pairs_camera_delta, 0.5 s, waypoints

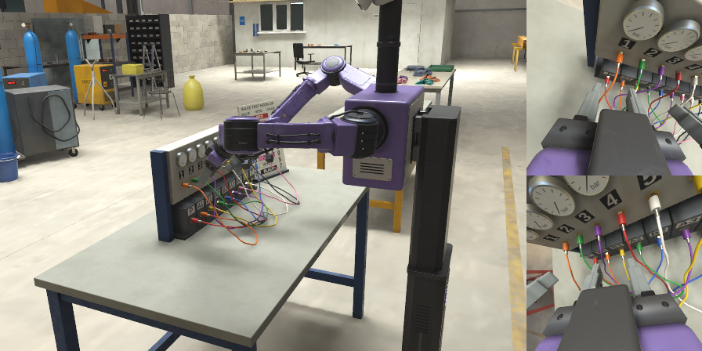R -112 -27 1774, -68 70 22, 40 10 91, 48. L -193 0 1618, -51 63 58, 39 -44 81, 48. Base. Camera 729, -2 -95 -30

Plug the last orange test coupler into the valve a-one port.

R: position x=+105 y=-82 z=+82 rotation rx=+5.9 ry=+6.0 rz=-15.1 | L: position x=+76 y=-35 z=+16 rotation rx=-9.2 ry=+0.0 rz=-9.4 | base forward=+0 left=+0 turn_left=+0.0
